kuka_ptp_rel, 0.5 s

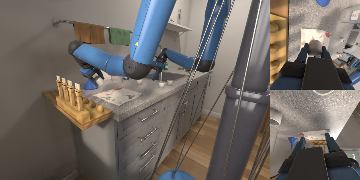R joints 18 -5 110 42 -102 86, 431 -179 1008, 20 62 -76, -98 13 -15, 70. L joints 12 12 95 37 -98 1, 542 179 1020, 21 -56 -80, 2 -81 58, 46. Torso joints 829. Base. Camera -110 573 1199, 64 -70 -31, -74 -68 1

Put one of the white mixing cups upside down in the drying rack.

R: PTP_REL {A1 -1.22, A2 0.52, A3 4.05, A4 -17.90, A5 -6.58, A6 -3.59}
L: PTP_REL {A1 -2.51, A2 7.16, A3 -6.57, A4 -19.16, A5 -5.05, A6 -3.46}
L: GRIP(41.5)
